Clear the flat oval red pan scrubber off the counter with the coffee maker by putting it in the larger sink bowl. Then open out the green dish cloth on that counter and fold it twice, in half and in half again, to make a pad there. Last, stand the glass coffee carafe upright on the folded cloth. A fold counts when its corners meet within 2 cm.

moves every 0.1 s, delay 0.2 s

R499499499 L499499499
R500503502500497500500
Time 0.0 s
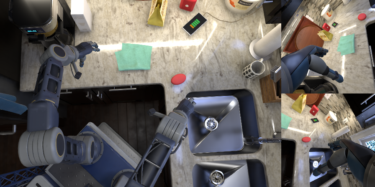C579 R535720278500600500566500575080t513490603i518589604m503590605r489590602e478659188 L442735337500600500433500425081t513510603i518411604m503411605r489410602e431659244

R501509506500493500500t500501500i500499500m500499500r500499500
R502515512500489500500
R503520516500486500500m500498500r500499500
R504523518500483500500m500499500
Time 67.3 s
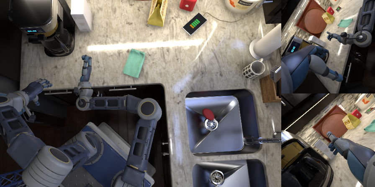C579 R417764345435483574575500566000t554580567i520568588m504571594r489566589e503756281 L393741297500600500454500411081t512510603i518411604m503412605r489411602e435660229

R497499501
hold
hold
hold
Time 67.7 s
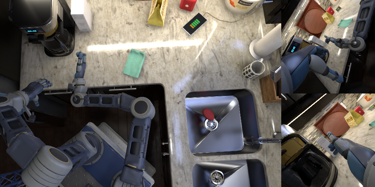C579 R413765348435483574575500566000t554580567i520568588m504571594r489566589e500757281 L393741297500600500454500411081t512511603i518411604m503411605r489409602e435659229

hold
hold
R500498498
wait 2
R499499500
R495498505
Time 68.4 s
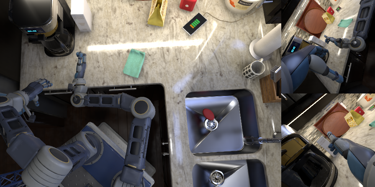C579 R413765348435483574575500566000t554580567i520568588m504571594r489566589e500757281 L393741297500600500454500411081t512511603i518411604m503411605r489409602e435659229

R489496511500499500500e491505501
R482494517e484507502
R479494522500499500500i500499500m500499499r500499500e477505503
R479494521e478504502
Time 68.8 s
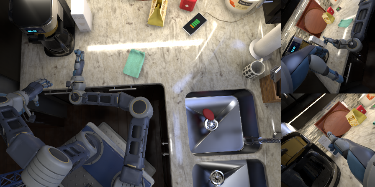C579 R409763353434483573574500567000t554580567i520568588m504571594r489566589e496758282 L393741297500600500454500411081t512511603i518411604m503411605r489409602e435659229

R482495517500499500500i500495497m500495496r500495496e481504501
R486496511t499500500i500495496m500495496r500495496
R491497506t498501500i500495497m500495497r500495497
R493497503t500500501i500497500m500497500r500497500
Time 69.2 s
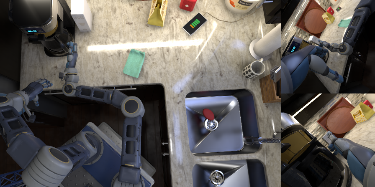C579 R401762361433483572573500568000t554580567i519564585m504566590r489561585e487760283 L393741297500600500454500411081t512511603i518411604m503411605r489409602e435659229

R493497503t501500500i500498499m500497499r500497499
R492497503i500497498m500497498r500497498e491503500
R492498502t499501500m500497498r500497498
R494499502t497501500i499497498m500496498r500497498
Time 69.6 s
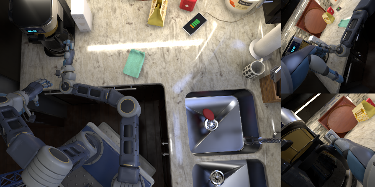C579 R398761363433483572573500568000t554580567i519560583m504562588r489557584e483760283 L393741297500600500454500411081t512511603i518411604m503411605r489409602e435659229

R495498501t500499500i499498499m500497499r500498499
Rt501499500
hold
Ri500498499m500498499r500498499
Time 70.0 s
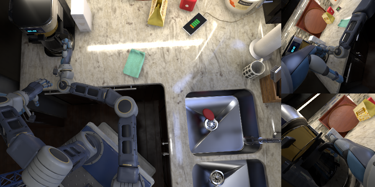C579 R396761364433483572574500568000t553580567i519557582m504559587r489554582e481760283 L393741297500600500454500411081t512511603i518411604m503411605r489409602e435659229

Ri500498498m500498498r500498498
Rt498501500i500497498m500497498r500497498
Rt497502499i500497497m500496497r500497497
Rt495502499i500497497m500496497r500497497
Rt496502499i500496497m500496496r501497497
Rt496502499i500496496m500496495r501496496
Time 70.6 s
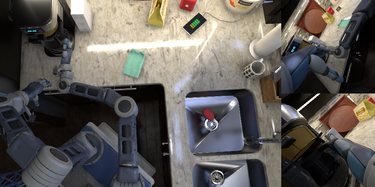C579 R396761364433483572574500568000t551582566i519553578m504554583r489550578e481760283 L393741297500600500454500411081t512511603i518411604m503411605r489409602e435659229

Rt497501499i500496496m500496495r500497496
Ri500497496m500497496r500497497
Rt497501499m500498497r500498498
Rt496501499
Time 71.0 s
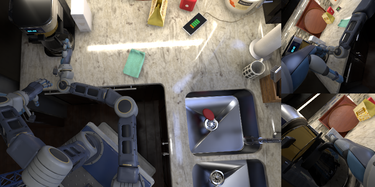C579 R396761364433483572573500568000t547583565i518548574m504549577r490546574e481760283 L393741297500600500454500411081t512511603i518411604m503411605r489409602e435659229

Rt497501500i500499498m500499498r500499498
Rt499500500m500499498r500499498
Rt501500500i500499498m500499498r500499498
Rm500499498
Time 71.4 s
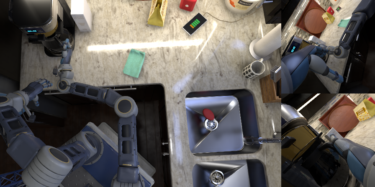C579 R396761364433483572573500568000t544584565i518547572m504548574r490544572e481760283 L393741297500600500454500411081t512511603i518411604m503411605r489409602e435659229

Rr500499499
Ri500499498m500499498r500499499
Ri500499498
Rm500499498r500499498
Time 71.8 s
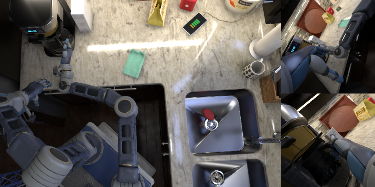C579 R396761364433483572573500568000t545584565i519546570m504547572r490543570e481760283 L393741297500600500454500411081t512511603i518411604m503411605r489409602e435659229

Rm500499498
Ri500499498
Rm500499498r500499498
hold
Ri500499498m500499498
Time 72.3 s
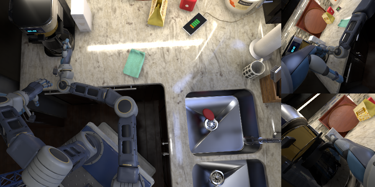C579 R396761364433483572573500568000t545584565i519545568m504545569r490542567e481760283 L393741297500600500454500411081t512511603i518411604m503411605r489409602e435659229

Rt500500501m500499498r500499498
R500498499m500499498
R500496499i500499498m500499498
R500493498t502499501m500499498r500499498e501502500
R504489495t505498501e506504500
R509489491t506497501i500499498m500500498e513501500
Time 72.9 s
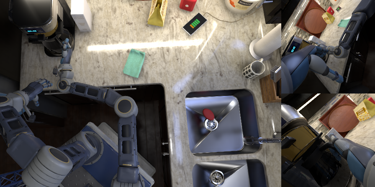C579 R396760364433483572574500568000t545584566i519544567m504544566r490541565e481760283 L393741297500600500454500411081t512511603i518411604m503411605r489409602e435659229

R515491486r500500499e522500499
R520494482t501500500m500500498r500500498
R523496480t497502499i500499497m500500498
R523496480t496502499m500500498r500500498
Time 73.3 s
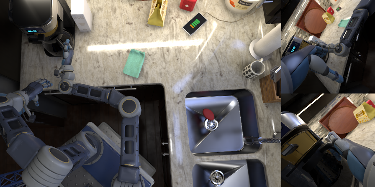C579 R401757360433483572574500568000t551581567i519543567m504543564r490540563e490761282 L393741297500600500454500411081t512511603i518411604m503411605r489409602e435659229

R524497482i500499497m500500497r500500498e529503495
R525497483t497501500i500499497r500500497
R528496485501500500500t498501500i500499497
R531495486502501500500i500499497m500500497r500500497e530491493
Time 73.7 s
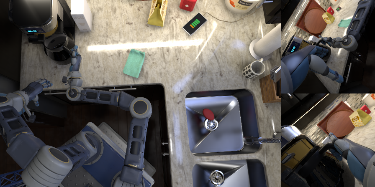C579 R412756352433483573574500568000t547583566i518541566m504543562r490540560e502761280 L393741297500600500454500411081t512511603i518411604m503411605r489409602e435659229

R536496489503502500500e530486492
R539496493504502500500i500499497m500500497r500500498e533490489
R541495496505502501500r500500498e532496487
R542495497505503501500m500500498e533498485
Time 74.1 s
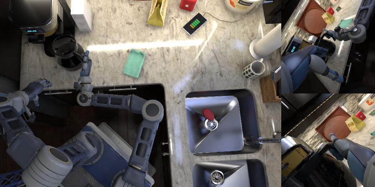C579 R426755347434482573575497566000t546584566i518540564m504542561r490540557e517756276 L393741297500600500454500411081t512511603i518411604m503411605r489409602e435659229

R542495498504503500500m500500498e531498484
R542495498504503500500t502499500r500500499e531500482
R542496497504502501500i500500498
R542497497504502501500t502499500
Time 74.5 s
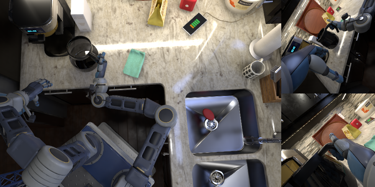C579 R445753346438477575577493563000t546584566i518539564m504541560r490540556e531755269 L393741297500600500454500411081t512511603i518411604m503411605r489409602e435659229

R542498496504503501500
R542499495504503501500m500500499e527503477
R542500495502503501500e526502476
R542500494501504501500t499500500i500500499e525501475
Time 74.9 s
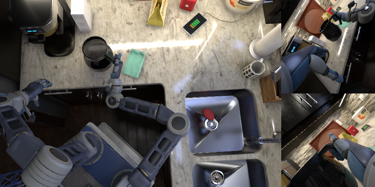C579 R464753345441472576580490559000t548583566i518539564m504541560r490540556e544755259 L393741297500600500454500411081t512511603i518411604m503411605r489409602e435659229

R541501493501504500500e523499475 L499499499
R541503492500503500500t498501500e521499474
R541504492500503501500e522499472
R540503492500504501500e519501473
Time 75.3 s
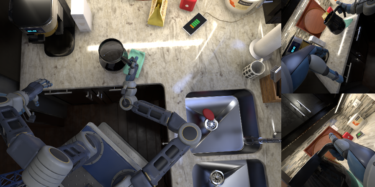C579 R483754342445471578583489555000t547583566i518539564m504540560r490540556e554755247 L393741297500600500454500411081t512511603i518411604m503411605r489409602e435659229

R533502493
R524501494501502500500
R512501497
hold
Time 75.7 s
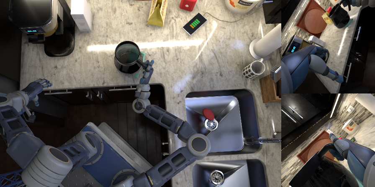C579 R499756339448471581585490551000t546584566i518538564m504540560r490540556e561754237 L393741297500600500454500411081t512511603i518411604m503411605r489409602e435659229

R500498500500500501500
hold
hold
R502501502501500501500
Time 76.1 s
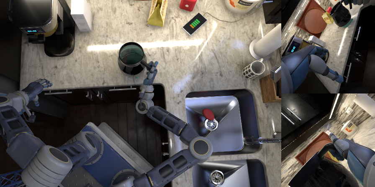C579 R502756339449471581586490550000t546584566i518538564m504540560r490540556e561754237 L393741297500600500454500411081t512511603i518411604m503411605r489409602e435659229

R504504506502500501500
R506505508502500501500
R506504507502500501500e498509502
R503502504e499510500
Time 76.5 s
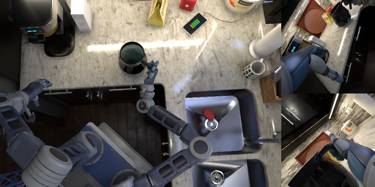C579 R503757341449470580586489550000t546584566i518538564m504540560r490540556e560756238 L393741297500600500454500411081t512511603i518411604m503411605r489409602e435659229

R500500501501500501500e499504501
Re500501500
R499498499
hold
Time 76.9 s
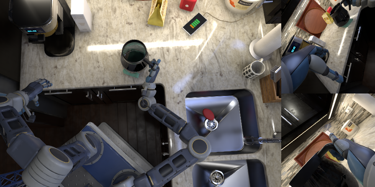C579 R504759342449468580586489550000t546584566i518538564m504540560r490540556e560758238 L393741297500600500454500411081t512511603i518411604m503411605r489409602e435659229

hold
hold
R499500499
R499502499
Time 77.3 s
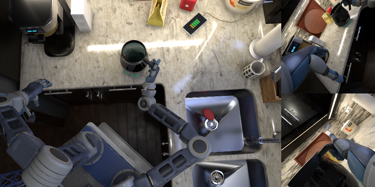C579 R504759342449468580586489550000t546584566i518538564m504540560r490540556e560758238 L393741297500600500454500411081t512511603i518411604m503411605r489409602e435659229

R500503499
R500504499
R499504499
R499504500
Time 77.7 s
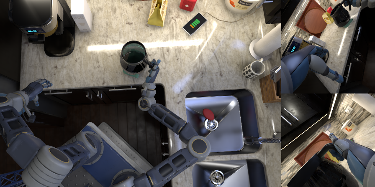C579 R505760342449468580586489550000t546584566i518538564m504540560r490540556e560759238 L393741297500600500454500411081t512511603i518411604m503411605r489409602e435659229

R499504500
R499504499
R499504499
R500504499
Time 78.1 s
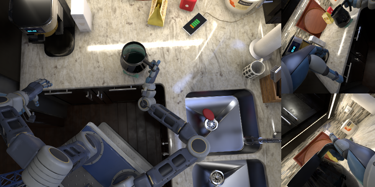C579 R504763342449468580586489550000t546584566i518538564m504540560r490540556e560761238 L393741297500600500454500411081t512511603i518411604m503411605r489409602e435659229

R499504499
R499505499
R499504499
R499503500
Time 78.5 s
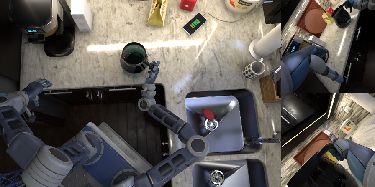C579 R504765342449468580586489550000t546584566i518539564m504540560r490540556e559762238 L393741297500600500454500411081t512511603i518411604m503411605r489409602e435659229

R499497500t502499500
R499496499t504498501
Rt506497501
hold
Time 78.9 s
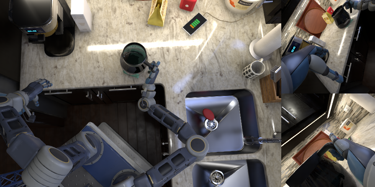C579 R504765342449468580586489550000t547584566i518539564m504540560r490540556e559762238 L393741297500600500454500411081t512511603i518411604m503411605r489409602e435659229

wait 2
R500499499
Ri501502500m500502502r500500503
R500498499t501500500i501504500m500503505r500500505
Rt502499500i501504500m500502505r500501505
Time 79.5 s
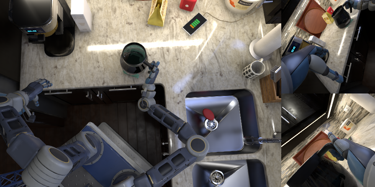C579 R504766342449468580586489550000t552581567i518539564m504540560r490540556e559762238 L393741297500600500454500411081t512511603i518411604m503411605r489409602e435659229

Ri500505500m500503505r500502505
hold
R499498499500500500500i500506505m500505508r500504508
Ri500506506
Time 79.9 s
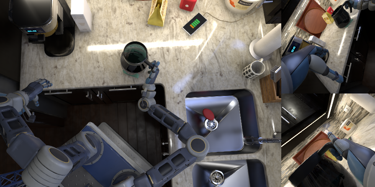C579 R505765342449468580586489550000t554580567i519543565m504543566r490541562e559762238 L393741297500600500454500411081t512511603i518411604m503411605r489409602e435659229

Ri500507505
Ri500505503
Ri500503506m500504507r500504507
Ri500500505m500504507
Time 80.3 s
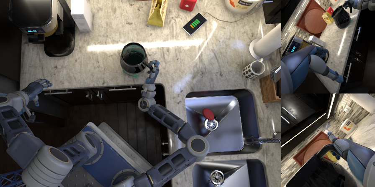C579 R504765342449468580586489550000t554580567i519550571m504548573r490544569e560762238 L393741297500600500454500411081t512511603i518411604m503411605r489409602e435659229

hold
Ri500499500
Ri500505505m500507506r500506506
hold
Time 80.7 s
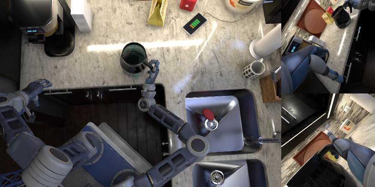C579 R504765342449468580586489550000t554580567i519551577m504551580r490548576e559762238 L393741297500600500454500411081t512511603i518411604m503411605r489409602e435659229

Rm500505504
hold
Ri500507505m500508505r499508505
hold
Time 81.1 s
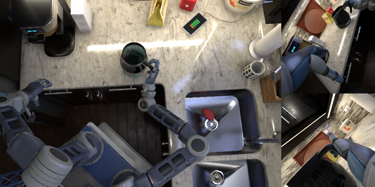C579 R504765342449468580586489550000t554580567i519556581m504558586r490553581e559762238 L393741297500600500454500411081t512511603i518411604m503411605r489409602e435659229

hold
hold
R501499499i501506502m500506503r500505503
R503499498
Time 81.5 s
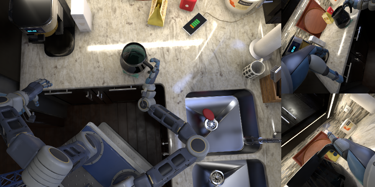C579 R504765342449468580586489550000t554580567i519562586m504565591r489561586e559762238 L393741297500600500454500411081t512511603i518411604m503411605r489409602e435659229

R506499495
R509499493i500501500m500501500
R512498490500500499500
R514497485498500498500e511492481
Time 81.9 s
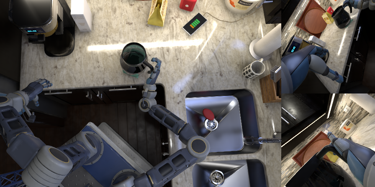C579 R506765341449468580586489550000t554580567i520568588m504571594r489565589e561761236 L393741297500600500454500411081t512511603i518411604m503411605r489409602e435659229

R516496480497500498500e513491475
R518494477497500498500
R520489476495500497500
R523482476492500495500e513461464
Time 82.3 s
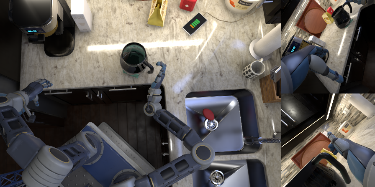C579 R513764334449472581586489550000t554580567i519567588m504570593r489565589e566756225 L393741297500600500454500411081t512511603i518411604m503411605r489409602e435659229

R523479479491500495500e509458465
R519481483492500496500
R513485489495500497500
R506492495498500498500
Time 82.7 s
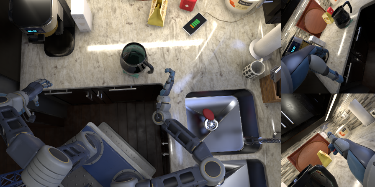C579 R523758325447484584585490551000t554580567i519567588m504570593r489565589e570739211 L393741297500600500454500411081t512511603i518411604m503411605r489409602e435660229

hold
hold
hold
hold
